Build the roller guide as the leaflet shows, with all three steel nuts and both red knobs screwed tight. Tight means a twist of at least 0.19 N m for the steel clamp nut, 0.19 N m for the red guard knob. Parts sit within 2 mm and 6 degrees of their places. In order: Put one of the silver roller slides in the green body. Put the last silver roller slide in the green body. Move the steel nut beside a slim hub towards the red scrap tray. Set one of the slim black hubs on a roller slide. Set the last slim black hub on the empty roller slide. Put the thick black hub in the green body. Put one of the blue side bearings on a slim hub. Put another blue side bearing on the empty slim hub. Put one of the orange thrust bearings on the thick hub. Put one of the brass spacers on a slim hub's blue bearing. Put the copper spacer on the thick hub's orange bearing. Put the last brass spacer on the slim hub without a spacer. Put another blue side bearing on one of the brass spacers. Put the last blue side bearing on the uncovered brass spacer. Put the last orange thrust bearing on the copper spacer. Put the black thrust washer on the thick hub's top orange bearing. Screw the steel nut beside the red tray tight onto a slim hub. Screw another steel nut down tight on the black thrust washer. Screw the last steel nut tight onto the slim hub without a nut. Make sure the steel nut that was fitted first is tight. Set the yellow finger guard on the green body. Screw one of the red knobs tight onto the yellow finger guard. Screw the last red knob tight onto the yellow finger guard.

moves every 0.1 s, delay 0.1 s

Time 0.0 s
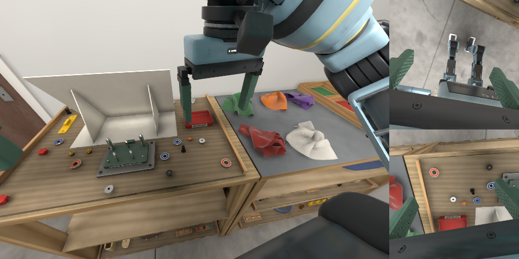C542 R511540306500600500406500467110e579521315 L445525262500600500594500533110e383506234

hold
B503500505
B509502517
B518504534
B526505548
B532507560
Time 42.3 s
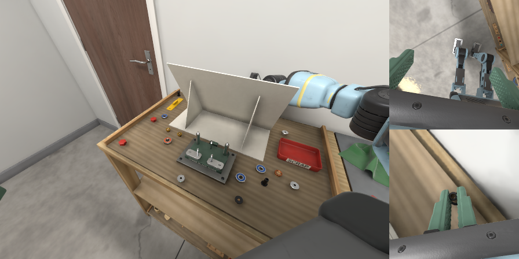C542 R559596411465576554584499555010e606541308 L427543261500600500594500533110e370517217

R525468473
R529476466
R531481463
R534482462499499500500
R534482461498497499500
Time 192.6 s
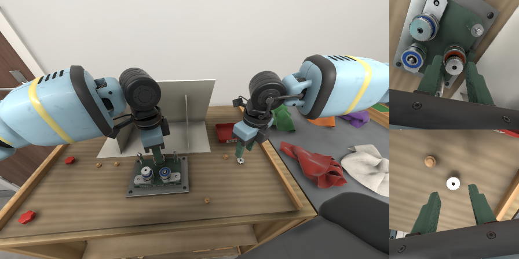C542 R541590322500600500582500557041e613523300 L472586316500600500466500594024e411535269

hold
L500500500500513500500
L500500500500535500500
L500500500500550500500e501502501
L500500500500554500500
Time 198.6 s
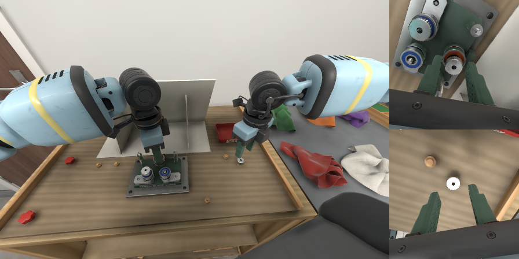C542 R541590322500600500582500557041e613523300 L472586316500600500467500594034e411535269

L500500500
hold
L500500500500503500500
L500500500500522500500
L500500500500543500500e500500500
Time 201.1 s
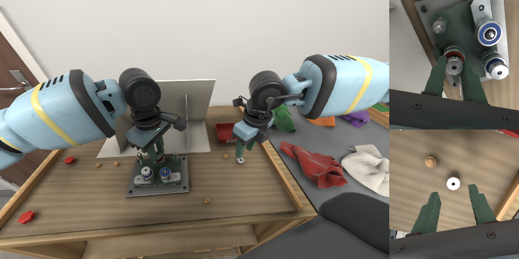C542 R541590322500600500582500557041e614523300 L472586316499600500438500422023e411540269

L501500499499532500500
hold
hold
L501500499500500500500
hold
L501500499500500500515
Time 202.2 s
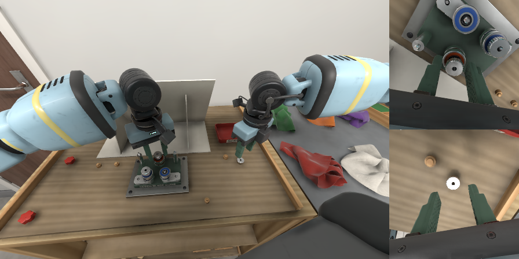C542 R541590322500600500582500557041e613523300 L472586316499600500414500449034e411541270

L500500500500457499500
L499500500500448500500
L500501500499446500500e502498501
L500500500500445500500
L500500500500445500500
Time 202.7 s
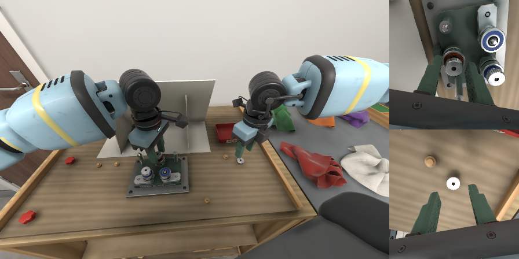C542 R541590322500600500582500557041e613523300 L472587316500600500489500401034e411540269

L500500500500445500500
L500500500500446500500e500497500
L500500500500446500500
L499500501500445500500
L500500501500446500500e499497499
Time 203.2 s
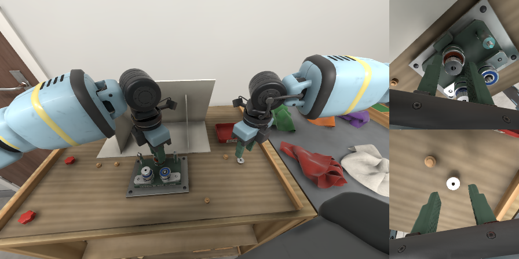C542 R541590322500600500582500557041e613523300 L472587316500600500580500441034e411539269

L500500500500446500500
L500499500500445500500
L500500500500446499500e500498500
L500500500500446500500
L500500499500445500500
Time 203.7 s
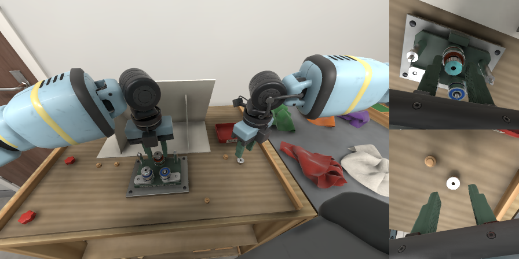C542 R541590322500600500582500557041e613523300 L472587316500600500593500538034e411538269

L501501499500445500500e499496499
L500500500500446500500
L500499501500446500500
L500500500500445500500
L500500500501445500500e500497500
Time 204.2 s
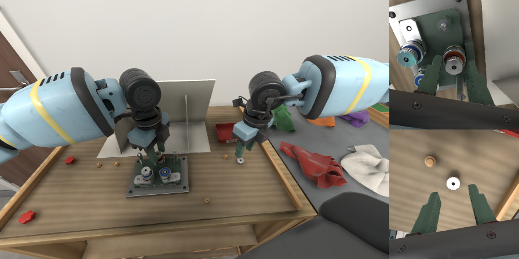C542 R541590322500600500582500557041e613523300 L472587316500600500514500599034e411537269

L499500500501450500500
L499500500500468500500
L500500500
hold
L500500500500500500500
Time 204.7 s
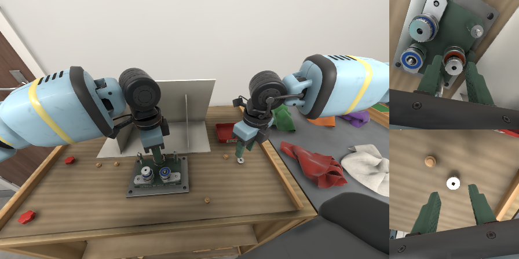C542 R541590322500600500582500557041e613523300 L472586316500600500466500594034e411536269

hold
hold
L500500500500500500466
hold
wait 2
L500500500500504500500
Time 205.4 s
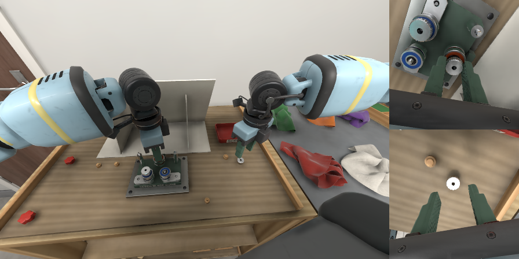C542 R541590322500600500582500557041e613523300 L472586316500600500466500594023e411536269

L500500500500523500500
L500500500500544500500e500500500
L500500500500553500500
L500500500500554500500
L500500500500554500500e500502500
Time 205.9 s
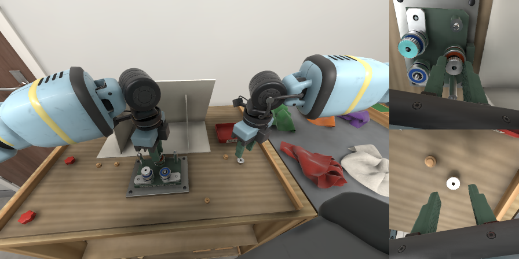C542 R541590322500600500582500557041e613523300 L472586316500600500530500595023e411537269

L500500500500554500500
L500500500500554500500
L500500500500554500500e501501501
L501500500500555500500
L501500500500555500500
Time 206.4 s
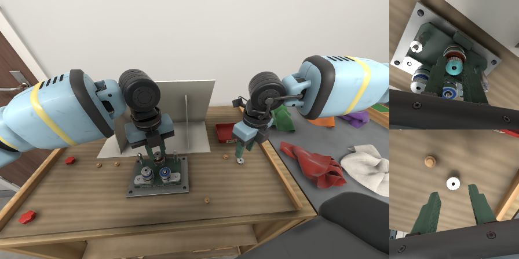C542 R541590322500600500582500557041e613523300 L472587316500600500597500524023e411538269

L501500500500555500500e500502500
L501500500500554500500
L501500500500555500500
L501500500500554500500e500501500
L501500500500555500500
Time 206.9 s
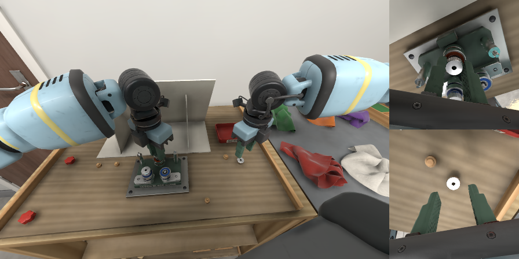C542 R541590322500600500582500557041e614523300 L472586316500600500570500429023e411539269

L501500500500555500500e502499501
L501500500500554500500
L501500500500555500500
L501500500500555500500e500501500
L501500499500554500500
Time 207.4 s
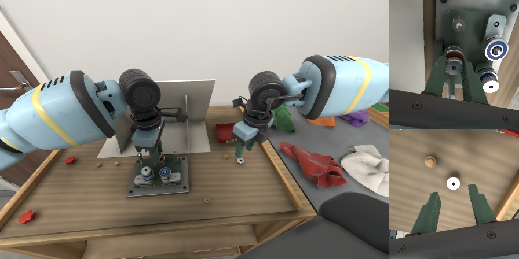C542 R541590322500600500582500557041e614523300 L472587316500600500475500403023e411540270

L501500499500554500500
L501500500500551500500e500501500
L501500500500533500500
hold
hold
